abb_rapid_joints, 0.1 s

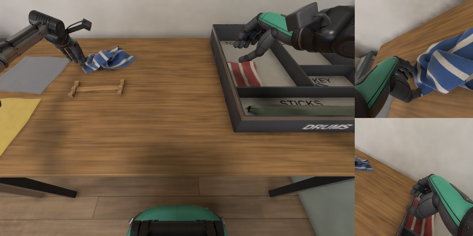R joints 78 77 -58 129 56 -45 57, 544 -176 203, 35 34 -87, 90 13 41, 30, tips 15 24 124, 21 69 125, 4 69 125, -13 70 121, -28 72 109. L joints 89 36 -73 40 55 -57 37, 745 425 35, 1 1 -100, -88 -47 -1, 35, tips 15 -22 124, 21 -72 125, 4 -72 125, -12 -72 122, -27 -74 109. Torso joints 181. Base. Head 0 43. Camera 169 0 415, 58 0 -82, 0 -100 0
T_ROB_R: MoveAbsJ [77.9,77.0,-58.5,128.8,55.8,-45.0,56.9], vmax, fine, tool0;
T_ROB_R: g_MoveTo 29.9;
T_ROB_R: Set_thumb [14.8,24.5,124.3];
T_ROB_R: Set_index [20.7,69.2,125.4];
T_ROB_R: Set_middle [4.1,69.5,125.5];
T_ROB_R: Set_ring [-12.7,69.8,121.4];
T_ROB_R: Set_little [-27.9,71.7,109.5];
T_ROB_L: MoveAbsJ [89.3,36.4,-73.3,40.0,54.6,-56.8,37.5], vmax, fine, tool0;
T_ROB_L: g_MoveTo 35.4;
T_ROB_L: Set_thumb [14.9,-21.6,124.2];
T_ROB_L: Set_index [21.1,-71.9,125.2];
T_ROB_L: Set_middle [4.0,-72.1,125.1];
T_ROB_L: Set_ring [-12.2,-72.3,122.0];
T_ROB_L: Set_little [-27.5,-73.8,108.8];
Set_torso [181.3];
Set_base [0.0,0.0,0.0];
Set_head [-0.1,42.9];

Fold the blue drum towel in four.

T_ROB_R: Set_thumb [14.9,24.9,124.2];
T_ROB_R: Set_index [20.7,68.7,125.3];
T_ROB_R: Set_middle [4.1,69.0,125.4];
T_ROB_R: Set_ring [-12.7,69.4,121.4];
T_ROB_R: Set_little [-27.9,71.4,109.5];
T_ROB_L: MoveAbsJ [88.5,35.9,-73.2,39.0,54.4,-55.7,37.4], vmax, fine, tool0;
T_ROB_L: g_MoveTo 35.6;
T_ROB_L: Set_thumb [15.0,-21.4,124.2];
T_ROB_L: Set_index [21.1,-72.1,125.1];
T_ROB_L: Set_middle [4.0,-71.8,125.1];
T_ROB_L: Set_ring [-12.2,-72.4,122.0];
T_ROB_L: Set_little [-27.5,-74.0,108.9];
